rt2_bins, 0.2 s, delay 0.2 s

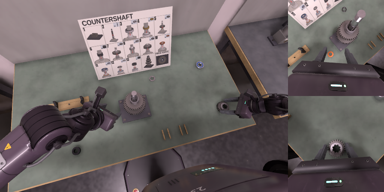R 308 -390 881, 34 38 -86, 74 -67 0, 60. L 388 165 1020, 33 -34 -88, -71 -71 0, 59. Base. Camera 222 103 1577, 33 -13 -94, -26 -96 5

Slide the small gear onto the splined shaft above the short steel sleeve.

0 128 128 128 128 128 128 252 128 128 128 128 128 128 118 128 128 128
